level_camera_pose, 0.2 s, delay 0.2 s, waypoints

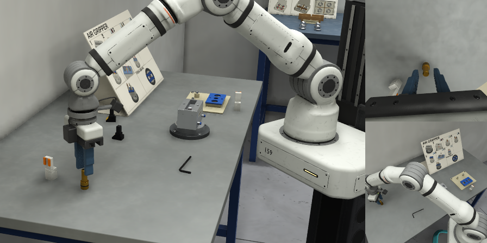R -214 621 1223, 0 100 0, 59 0 -81, 32. Base. Camera 681, 1 37 93, 100 -4 0
R447655556500600500559500419032 B500500500

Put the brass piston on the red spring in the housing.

R447657556500600500559500419000 B499500500
